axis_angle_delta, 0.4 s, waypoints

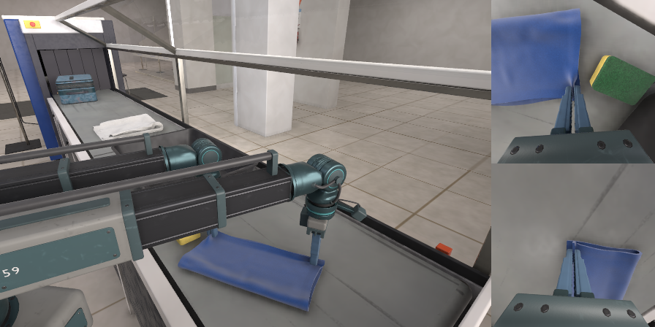R 399 -704 25, 0 0 -100, -96 27 0, 3. L 468 -429 26, 0 -1 -100, 28 96 0, 4. Camera -138 -611 529, 90 13 -42, 13 -99 -1

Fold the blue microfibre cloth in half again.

right position: 0.0 0.0 0.0; rotation: -0.96 0.11 0.25 0.1; gripper: 4.3
left position: 0.0 0.0 0.0; rotation: 0.27 -0.87 0.41 0.1; gripper: 3.4
